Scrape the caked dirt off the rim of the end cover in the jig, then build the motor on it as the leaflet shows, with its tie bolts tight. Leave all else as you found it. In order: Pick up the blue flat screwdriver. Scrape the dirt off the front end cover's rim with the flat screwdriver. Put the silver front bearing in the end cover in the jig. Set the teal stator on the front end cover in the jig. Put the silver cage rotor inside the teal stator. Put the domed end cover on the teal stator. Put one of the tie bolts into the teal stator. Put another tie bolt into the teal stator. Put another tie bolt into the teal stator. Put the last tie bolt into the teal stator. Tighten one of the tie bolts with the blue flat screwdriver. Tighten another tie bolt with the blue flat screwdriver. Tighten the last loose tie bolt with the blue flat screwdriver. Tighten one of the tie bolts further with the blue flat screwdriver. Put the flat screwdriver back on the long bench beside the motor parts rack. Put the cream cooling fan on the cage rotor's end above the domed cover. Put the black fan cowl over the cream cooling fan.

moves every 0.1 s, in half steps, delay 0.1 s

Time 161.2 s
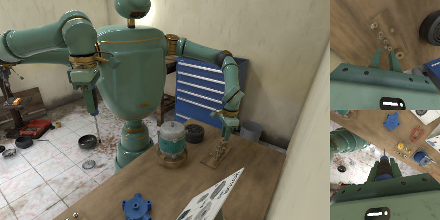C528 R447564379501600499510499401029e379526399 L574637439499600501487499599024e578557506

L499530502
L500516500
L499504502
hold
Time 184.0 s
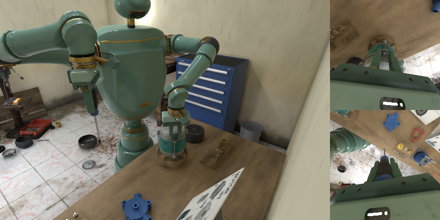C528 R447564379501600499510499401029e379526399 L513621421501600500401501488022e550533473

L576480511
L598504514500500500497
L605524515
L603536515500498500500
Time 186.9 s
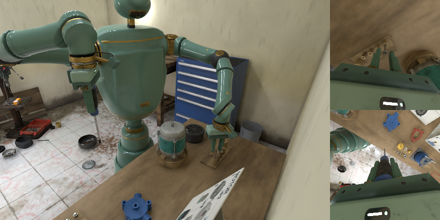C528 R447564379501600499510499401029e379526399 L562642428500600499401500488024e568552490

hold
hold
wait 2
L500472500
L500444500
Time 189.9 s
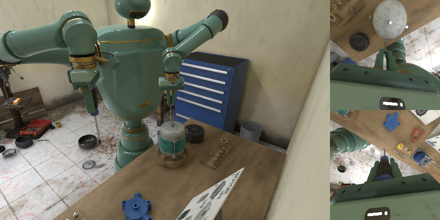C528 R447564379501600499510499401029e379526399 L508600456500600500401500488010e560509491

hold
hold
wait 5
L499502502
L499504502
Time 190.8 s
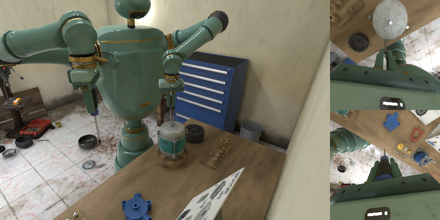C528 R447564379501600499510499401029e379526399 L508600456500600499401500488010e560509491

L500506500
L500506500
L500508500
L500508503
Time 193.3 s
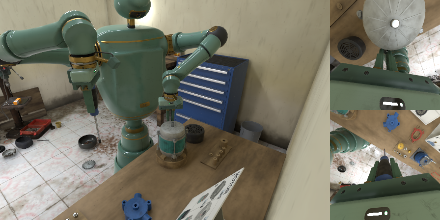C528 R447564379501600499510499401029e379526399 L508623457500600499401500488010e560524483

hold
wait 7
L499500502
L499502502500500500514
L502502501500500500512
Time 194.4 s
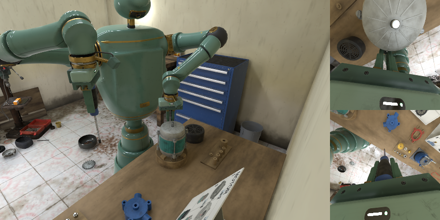C528 R447564379501600499510499401029e379526399 L508623456500600499401500488010e560525483

hold
hold
R502496504500496500500 L499494502
R511482513500478500500 L499474502
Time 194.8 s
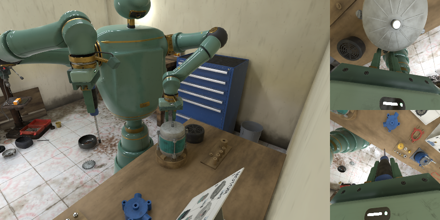C528 R447564379501600499510499401029e379526399 L508624457500600499401500488022e560525483

R523468526499456502500 L503450502
R539478548499430502500 L528438513
R552498565500410500500 L555438523500502500518
R559512572500402500500 L575448530503512500500
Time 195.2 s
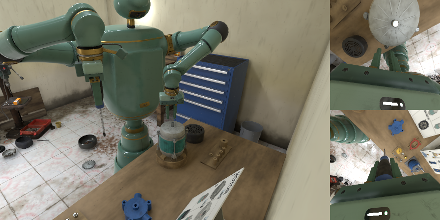C528 R454560387500600499550499413029e386524397 L512613458500600498401500488022e565516492

R560518573500400500500 L584458534503522500500
R559522572503400500500 L587466536500526500500
R558524574503400500500 L589468537501526498500
R558526577501400498500 L591470539501524498500
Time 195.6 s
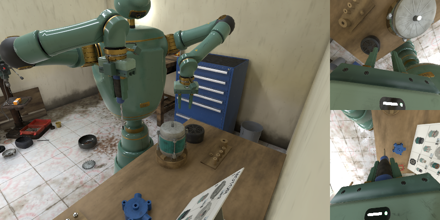C528 R466564403501600500596499473029e399529393 L531604465500600498400500504040e577514513

R558526577501400498500 L592474537503522500500
R558528574500400500500e588548495 L592474537503522500500e530536598
R556532573500398500500e584540499 L592474537501522498500
R552532568501400498500 L593476538501520498500
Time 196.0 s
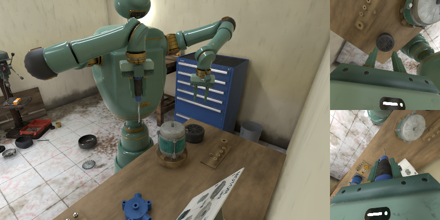C528 R479571419500600500588500548029e418537392 L551597473499600499402499521040e583520536

R546530563501400498500e573534511 L593476538501520498500
R537528551501400498500e558526512 L587476536501520498500
R531526542500398500500e548528512 L583476533501518498500
R527526534500400500500e542530513 L566482525501514498500
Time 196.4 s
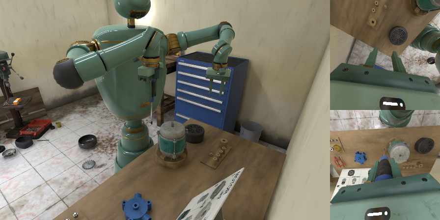C528 R489578431500600501528499596029e432544394 L571592481499600499407500536040e584525552

R522528528500404500500e533528512 L543488516501510498500
R513534519501422498500e520538510 L521494508
R506536509501444498500
R500524503500470500500
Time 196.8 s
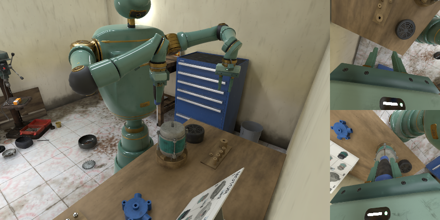C528 R494585436499600501464499593029e438552396 L579590483499600499409500541040e584526555

L499498502501500498500
hold
hold
hold
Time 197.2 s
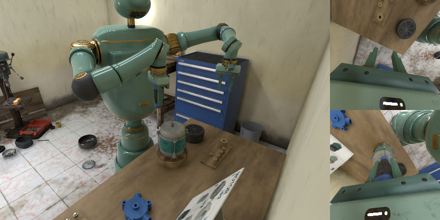C528 R494587436499600501457499590029e438553397 L579590484500600500409500541040e584526555

hold
hold
R498498499
hold
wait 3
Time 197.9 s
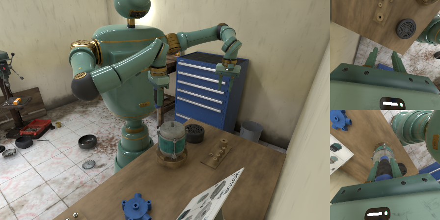C528 R494587436499600501457499590029e438553397 L579590484500600500409500541040e584526555

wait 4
R499502502500468500500e498500499
R499504502501436498500e498500499
R500506500501428498500
R498506499500430500500
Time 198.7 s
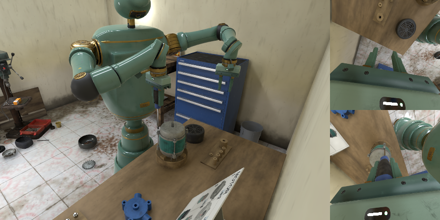C528 R494588436500600501426499568029e437555397 L579590484500600500409500541040e584526555

R497506500500428500500
R497506500500432500500
R500508500500458500500
R500508500499494502500
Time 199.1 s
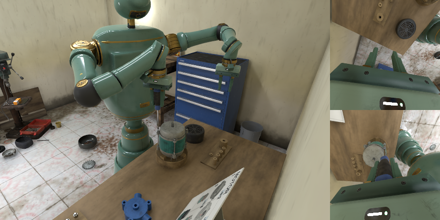C528 R494589436499600501404499529029e438560398 L579590484500600500409500541040e584526555

R500504500497544500500
R500504500498586499500
R498504499500604500500
R501504498499610502500e493466493
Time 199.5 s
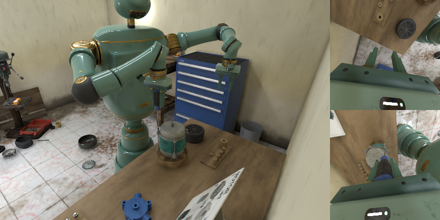C528 R494589436500600501431499573029e436555396 L579590484500600500409500541040e584526555

R501504498500608503500
R500504497500610503500
R498504499499610502500
R498504499499610502500
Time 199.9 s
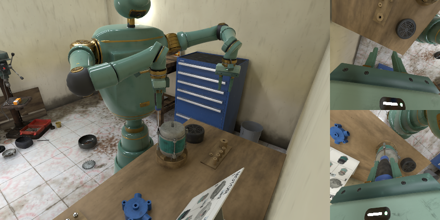C528 R494589436501600501496499600029e435549395 L579590484500600500409500541040e584526555

R497504498500608503500
R497504498500610503500
R496504499500608503500e497460500
R496504499500610503500
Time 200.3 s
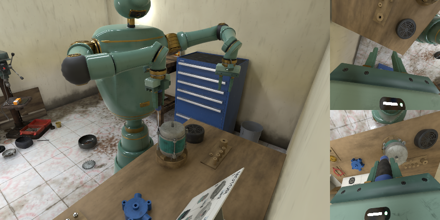C528 R494590436502600500576498565029e434536395 L579590484500600500409500541040e584526555

R497504500500608503500e500470503
R497504500502608504500
R496504502502610501500
R494504501502610501500 L500500500
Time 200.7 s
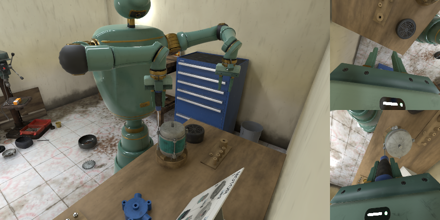C528 R494590436502600499599498489029e434528396 L579590484500600500409500541040e584526555

R496504502502608501500
R496504502502608501500
R496504502502610501500
R496504502502610501500e502468511
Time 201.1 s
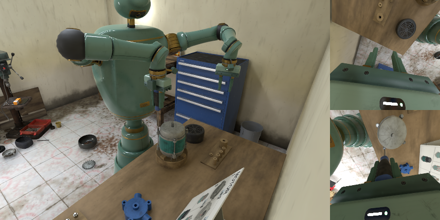C528 R494590436501600498561498421029e434519398 L579590484500600500409500541040e584526555

R496504502502610501500
R497504500502608501500
R499504502502610501500
R498504503502608501500
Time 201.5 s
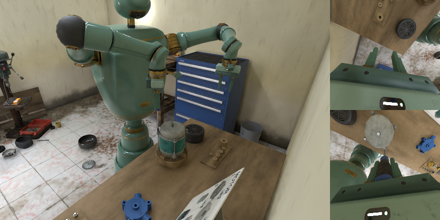C528 R494590436500600499484499401029e434510402 L579590484500600500409500541040e584526555

R498504503500608500500
R499504502500610500500
R499504502502610501500
R499504502502602501500
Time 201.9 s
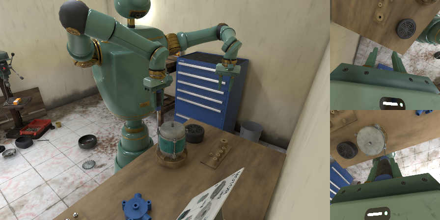C528 R494590436499600500417499444029e436501408 L579590484500600500409500541040e584526555

R499504502500562500500
R499504502500524500500
hold
hold
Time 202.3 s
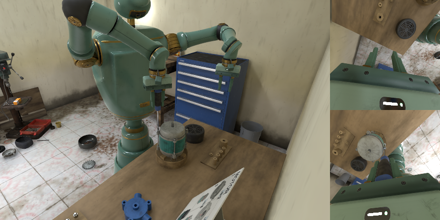C528 R494590436499600500405499469029e437497411 L579590484500600500409500541040e584526555

R498498499
R498494499500494500500
R500494500500460500500
R500496500500422500500
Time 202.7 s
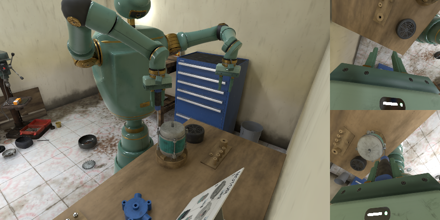C528 R494589436499600500407499463029e436498411 L579590484500600500409500541040e584526555

R498498499500404500500
R500500497500404500500
R501500498500402500500
R500500500500402500500
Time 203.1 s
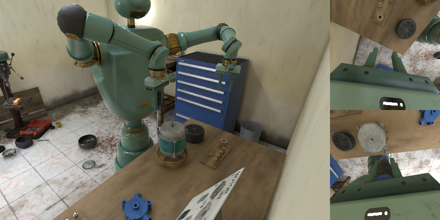C528 R494589436500600500463500407029e434508403 L579590483500600500409500541040e584526555

R498500499500400500500
R500500500500402500500
R500500500498404499500
R500500500498404499500
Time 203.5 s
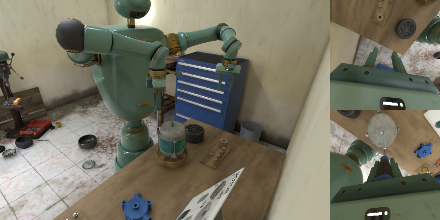C528 R494589436500600500528499404029e434515400 L579590483500600500409500541040e584526555

R502500501500400500500
R502498501500400500500
R500498500500402500500
R500500500500404500500
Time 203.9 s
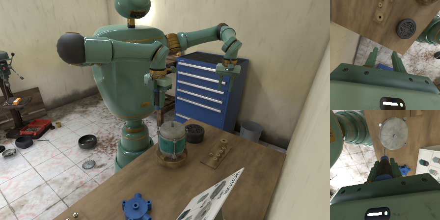C528 R494589436501600500591499458029e433526396 L579590483500600500409500541040e584526555

R502500501500402500500
R500500503498402499500
R500500503498400499500
R499500502500402500500
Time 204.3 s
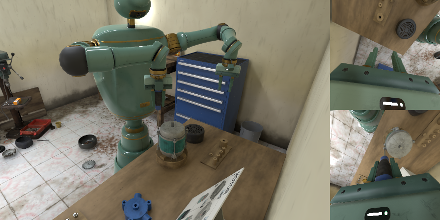C528 R494589436501600500597499522029e434532395 L579590483500600500409500541040e584526555

R499500502500402500500
R500500503500404500500
R500498503500402500500e509544501
R499498502500400500500
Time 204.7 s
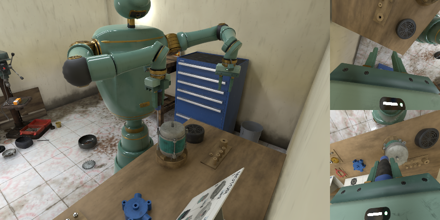C528 R494589436500600501548499588029e435543395 L579590484500600500409500541040e584526555

R498500503500402500500
R498500503500402500500
R498500503500402500500
R499500502500408500500
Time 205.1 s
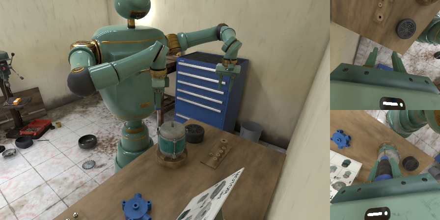C528 R494589436500600501474499597029e436551396 L579590484500600500409500541040e584526555

R500504500500444500500e504532508
R500508500500488500500
R500506500500544500500
R500504500500586500500
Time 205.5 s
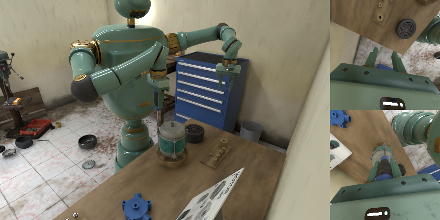C528 R494590436500600501464499593029e436553396 L579590484500600500409500541040e584526555

R500504500500604500500
R498504499499608502500e495462494
R498504499499610502500
R498504499500608503500
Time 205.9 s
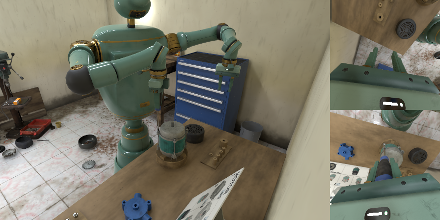C528 R494590436501600501541499591029e435545395 L579590484500600500409500541040e584526555

R498504499500608503500
R497504498500610503500
R497504498500610503500
R496504499500608503500e496462502
